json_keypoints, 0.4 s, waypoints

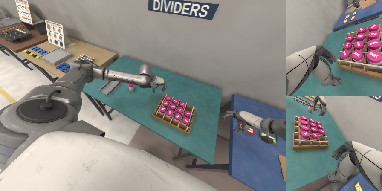R 516 -363 172, 0 0 -100, 77 63 0, 55, tips 13 15 134, 26 86 136, 7 87 135, -11 43 71. L 616 115 138, 0 -1 -100, -63 78 -1, 55, tips 13 -15 134, 25 -86 135, 7 -87 135, -11 -43 71. Base. Camera 123 29 734, 54 24 -81, 41 -91 0
{"right": {"points": [516.3, -363.2, 292.3, 487.4, -386.7, 172.2, 545.4, -339.1, 172.4], "thumb": [12.8, 15.1, 134.0], "index": [25.5, 86.0, 135.8], "middle": [7.0, 86.6, 135.4], "ring": [-10.7, 43.4, 70.9]}, "left": {"points": [615.3, 116.5, 258.1, 591.9, 144.0, 137.6, 639.4, 85.4, 138.6], "thumb": [12.7, -14.8, 134.0], "index": [25.4, -86.2, 135.2], "middle": [6.6, -86.9, 135.3], "ring": [-10.9, -43.4, 71.0]}, "base": [0.0, 0.0, 0.000]}

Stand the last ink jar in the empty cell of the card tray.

{"right": {"points": [516.3, -362.6, 292.4, 487.3, -386.2, 172.3, 545.6, -338.4, 172.5], "thumb": [13.2, 15.1, 134.0], "index": [25.6, 86.5, 135.8], "middle": [7.0, 85.8, 135.4], "ring": [-11.2, 43.3, 70.3]}, "left": {"points": [626.0, 264.7, 249.2, 601.9, 293.2, 129.1, 649.5, 234.6, 129.3], "thumb": [12.6, -14.2, 134.0], "index": [25.9, -85.8, 135.2], "ring": [-10.9, -43.4, 71.1]}, "base": [0.1, 0.0, 0.000]}
